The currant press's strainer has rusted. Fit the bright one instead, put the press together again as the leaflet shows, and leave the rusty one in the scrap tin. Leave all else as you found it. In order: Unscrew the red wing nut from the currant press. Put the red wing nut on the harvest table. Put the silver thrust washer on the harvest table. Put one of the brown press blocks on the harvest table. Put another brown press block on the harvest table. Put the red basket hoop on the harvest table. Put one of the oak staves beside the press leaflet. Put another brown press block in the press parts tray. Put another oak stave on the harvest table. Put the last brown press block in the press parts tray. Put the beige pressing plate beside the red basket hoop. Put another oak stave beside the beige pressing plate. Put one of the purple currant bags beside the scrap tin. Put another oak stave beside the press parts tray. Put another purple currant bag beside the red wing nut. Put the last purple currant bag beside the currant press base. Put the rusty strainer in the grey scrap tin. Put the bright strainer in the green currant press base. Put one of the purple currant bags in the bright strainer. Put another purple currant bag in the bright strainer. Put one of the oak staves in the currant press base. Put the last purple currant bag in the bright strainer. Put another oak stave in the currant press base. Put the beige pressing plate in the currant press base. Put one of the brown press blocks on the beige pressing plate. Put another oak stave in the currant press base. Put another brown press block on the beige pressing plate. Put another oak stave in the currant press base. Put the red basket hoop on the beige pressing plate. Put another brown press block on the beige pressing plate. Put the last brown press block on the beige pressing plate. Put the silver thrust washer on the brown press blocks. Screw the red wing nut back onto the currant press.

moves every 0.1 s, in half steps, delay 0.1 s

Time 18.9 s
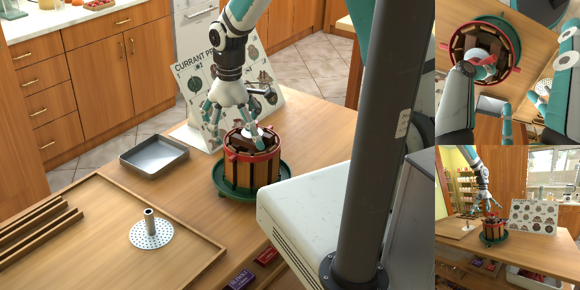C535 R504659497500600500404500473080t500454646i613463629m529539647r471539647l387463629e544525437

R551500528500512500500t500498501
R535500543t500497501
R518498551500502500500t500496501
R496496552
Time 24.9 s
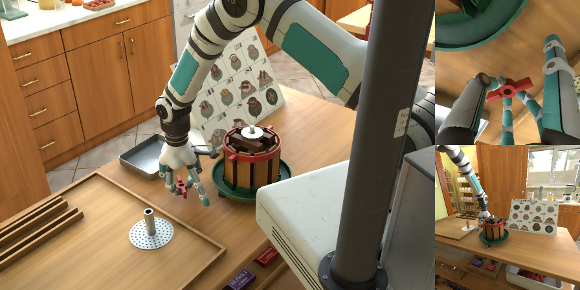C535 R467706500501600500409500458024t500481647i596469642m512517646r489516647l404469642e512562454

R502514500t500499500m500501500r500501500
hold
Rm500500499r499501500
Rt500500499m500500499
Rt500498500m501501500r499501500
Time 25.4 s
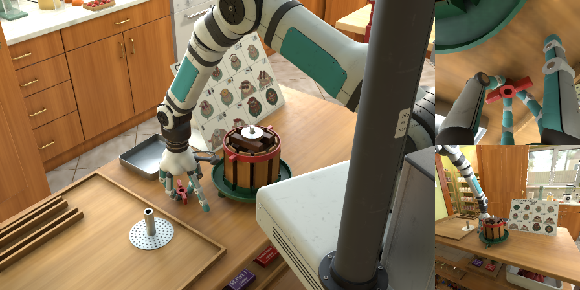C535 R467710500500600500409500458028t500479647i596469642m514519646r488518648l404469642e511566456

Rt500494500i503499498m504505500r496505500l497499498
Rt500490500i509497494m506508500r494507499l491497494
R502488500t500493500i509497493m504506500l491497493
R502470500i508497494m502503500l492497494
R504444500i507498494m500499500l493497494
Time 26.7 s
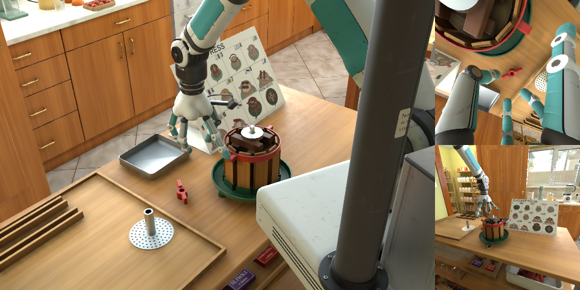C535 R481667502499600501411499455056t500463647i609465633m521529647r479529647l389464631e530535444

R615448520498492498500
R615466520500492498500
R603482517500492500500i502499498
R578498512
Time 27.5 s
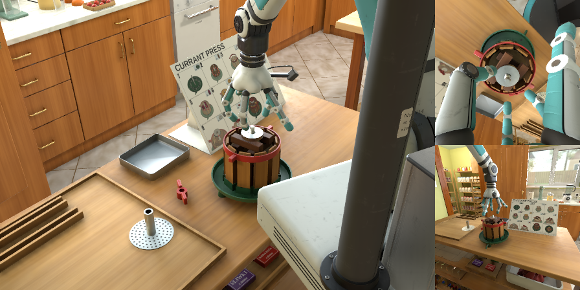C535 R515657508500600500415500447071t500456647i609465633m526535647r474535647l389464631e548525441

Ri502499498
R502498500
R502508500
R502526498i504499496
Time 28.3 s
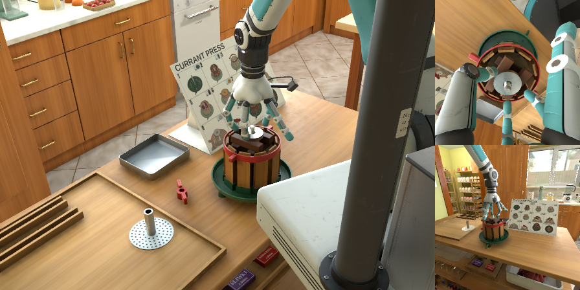C535 R516666508500600500415500448064t500461647i609465633m524532647r476533647l389464631e546529446

R502502498t500506500m496495500r503496500
R502500498t500506500m496495500r503496500
Rt500501500m496495500r503496500
R502502500t500500499m499499499r503496500
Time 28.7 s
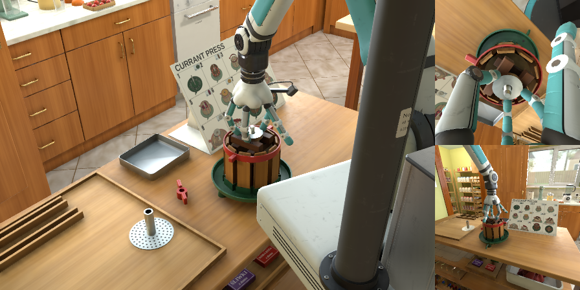C535 R516667508500600500415500448053t500466648i609465633m520528648r480528647l389464631e546529446

Rt500507498i503499497m497496498r502497499
R504504500t500513495i501500499m494493496r504494497l502501501
Rt500517493i497501502m492489495r506491495l505502504
Ri495502504l507502506
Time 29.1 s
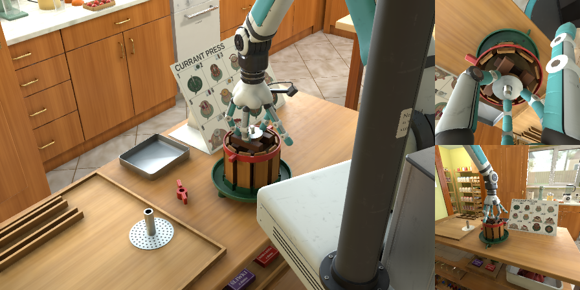C535 R516667508500600500415500448051t500468647i607465635m519527647r480527646l393465634e546530446

Rt500515495i495501504l505501504
Ri498501502l503501502
Ri499500501
R502494498
R502476498t500514494m493488495r507490496l504501502
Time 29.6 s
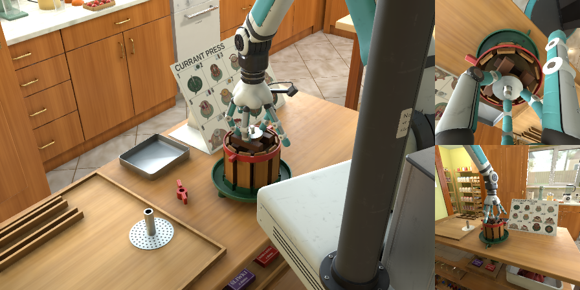C535 R516667508500600500415500448050t500468647i601467639m519527647r480528646l399467639e546530446

R504448498l505501503
R506424498l505502503
R516422502500502500500l505502503
R534444509500506500500
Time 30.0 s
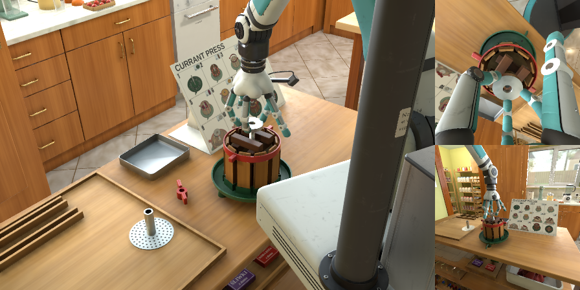C535 R516658508500600500415500448050t500468647i599468640m519527647r480528646l404468642e548525441

R559476516500512500500
R585510521500518500500l502501501
R599538525500520500500
R597562527500518500500
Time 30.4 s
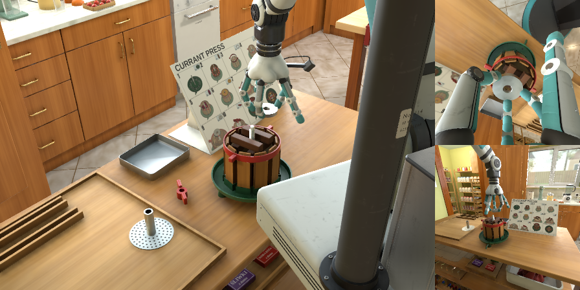C535 R531653512500600500410500457050t500468647i599468641m520527647r480528646l407470644e556524441

R591576523500518500500l502500501
R585586521500518500500
R577592520502514500500
R567596516502512498500
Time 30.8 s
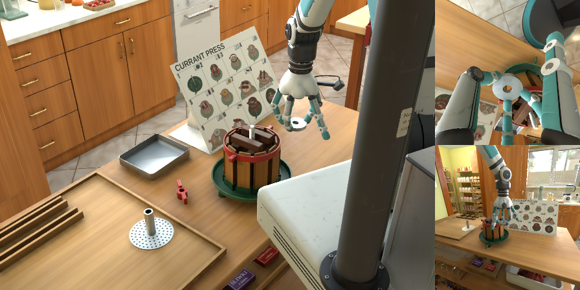C535 R548668517499600499405499469050t500468647i599468641m520527647r480528646l409470645e560530451

R552598512500510498500
R538596509502508500500
R524592505502506500500
R514588502
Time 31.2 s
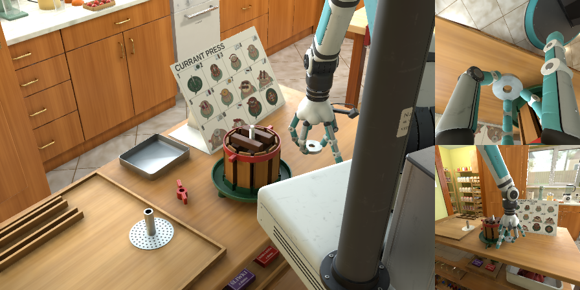C535 R560690521499600499403499476050t500468647i599468641m520527647r480528646l410470645e564543465

R506576500
R502556498
R500536498t500508497i501500500m496493498r504494498
R500518496t500501500m500499500r500499500
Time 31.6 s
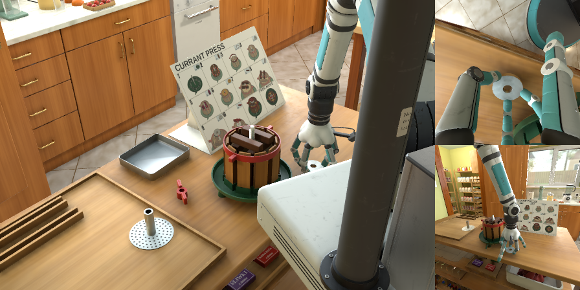C535 R562708522500600499403499478050t500468647i599468641m520527647r480528646l410470645e565555474

R500506498t500499500m500501500r500501500
Rr500501500
Rt500499499i499500501m500500499r500501499
Ri500500501m501501500r499501500
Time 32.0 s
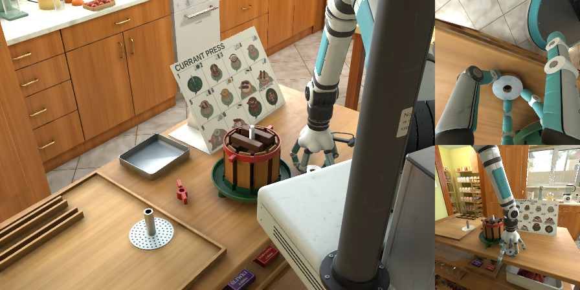C535 R562710521500600500403500477054t500466647i600468640m521529647r479529647l410470645e565557475

Rt500496500m503504500r497503500
Rt500492500i506498495m505506500r495506500l489497494
Rt500491500i509497493m505506500r495506500l487496492
Ri507498494m503504500r497504500l488496492
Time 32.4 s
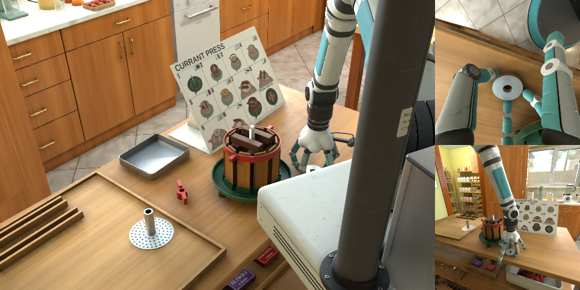C535 R562710521500600500403500477065t500460647i600468640m524533647r476533647l404469642e565557475

R500498498t500498500i505498496r499501500l491497493
Ri508497493l491497492
Rl492497493
hold
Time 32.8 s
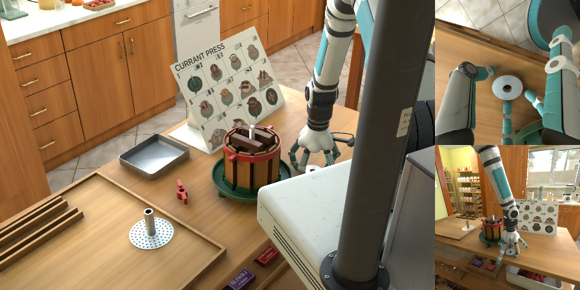C535 R561710521500600500403500477072t500456647i608465634m526536647r474536647l392465633e565557475

R500496498i503499497
R502480496
R500460496
R496434494500498500500i503499498
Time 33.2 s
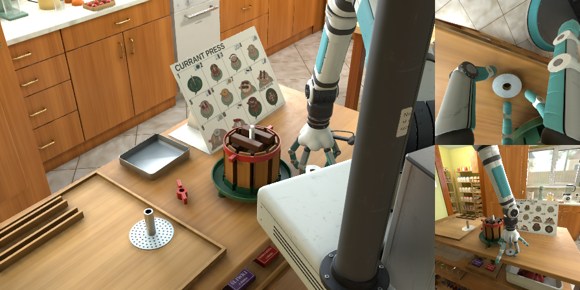C535 R561707521500600500403500477072t500456647i611464631m526536647r474536647l388463630e565555474

R488412492500496500500t500502500i502499498m499498500r501499500
R478398491500492500500t500505500m497495500r503496500
R470394491500490500500t500508500i501500499m495493500r505493500
R460392489498486500500t500510500m494492500r506492500
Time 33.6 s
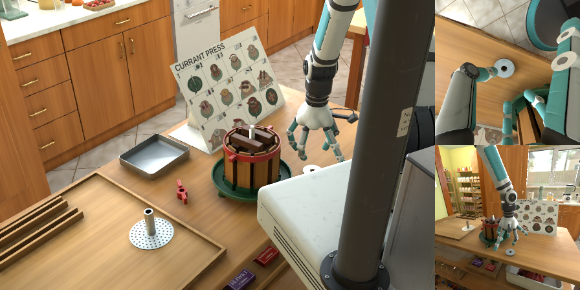C535 R558688520500600501404500473066t500460647i613463629m524533647r476533647l388463630e563542465

R452392485498482500500t500511500m493491500r506491500
R443398482500478500500t500503500m497496500r503496500
R435406482500476500500t500505498i499500501m497496498r503496498l501501501
R423420480498472500500t500502500i500500501m499498500r501499500l499500500
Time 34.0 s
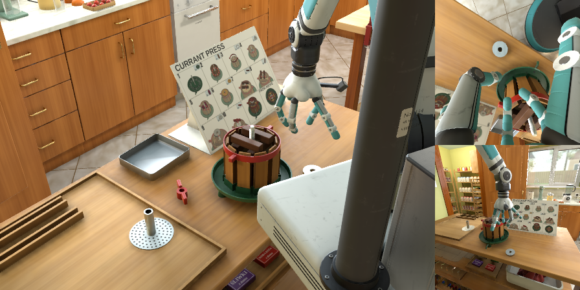C535 R546665516500600501409501459046t500469647i613463629m518525647r482525647l388463630e560529450

R411436477498468500500t500504500m497497500r502497500
R403452475498466502500
R401466473498464502500t500502499m498498499r501499499
R403482475500464500500t500507497i499500501m496495497r503495498l502501501
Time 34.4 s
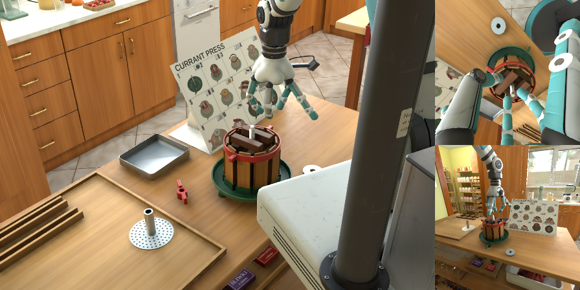C535 R526652511500600500422500438038t500474646i612464630m516522647r484523646l388464630e554523439

R409496477500468502500t500500501i501500499m500499500r501499500l499500499
R435522482498476502500t500502500i501500499m499498500r501498500l499500499
R464542489500486502500t500506498i498501502m497495498r503496498l501500500
R486548494500494502500t500498501i503499497m501501501r500501501l496499496
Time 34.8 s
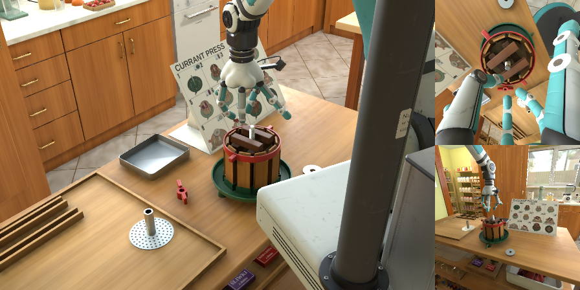C535 R507656507501600500437500422030t500478645i610464632m513518645r486519645l391465633e545526440

R500540496i503499497l496499496
R504522498l496499497
R504506498r499501501l496498496
hold
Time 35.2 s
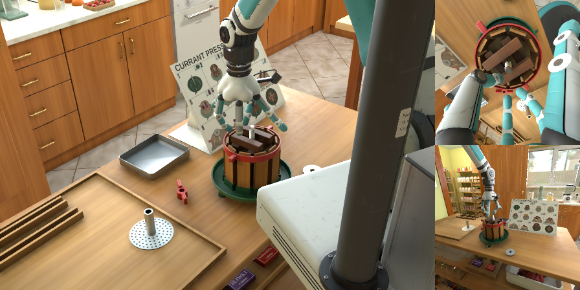C535 R507661506500600500438500422035t500474647i611464631m515520647r485521646l390464632e543528443

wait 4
R504498500
hold
hold
hold
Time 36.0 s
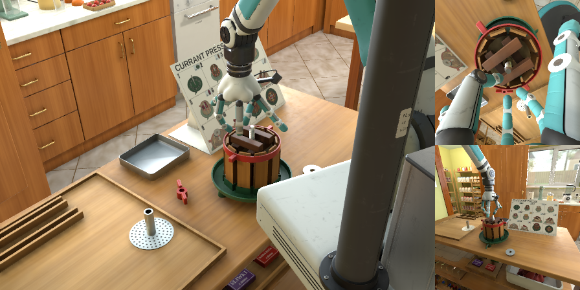C535 R507661506500600500438500422036t500474647i611464631m515521647r485521647l388463629e544528443

R504518500
R504538500t500502500m499499500r501498500
R502542500t500506500m497496500r503495500
R502536498
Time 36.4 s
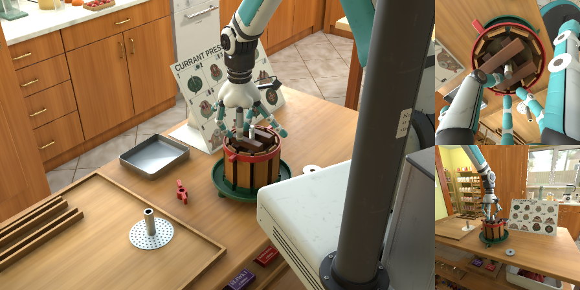C535 R507668507500600500438500422032t500476647i611464631m514519647r486520647l388463629e542531446

R504520498t500506500m497496500r503495500
R504506498t500506500m497496500r504495500
R502500500t500506500m497496500r504495500
Rt500501499m497495499r501499499
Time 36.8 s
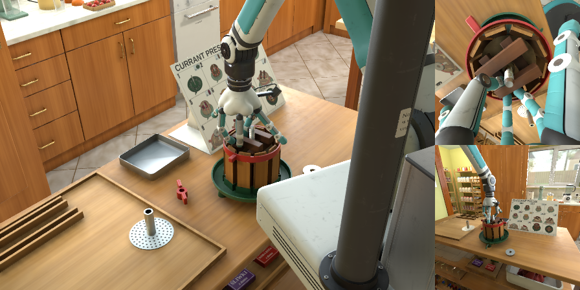C535 R507671507500600500438500422021t500482648i611464631m511516647r489515648l388463629e541532448

R502500498t500504497i501500499m498497498r502496497
Rt500509495i499500501m497495496r504493496l504502504
Rt500513493i496501504m495493495r505491495l506502505
Ri494502505m496492495l506502505
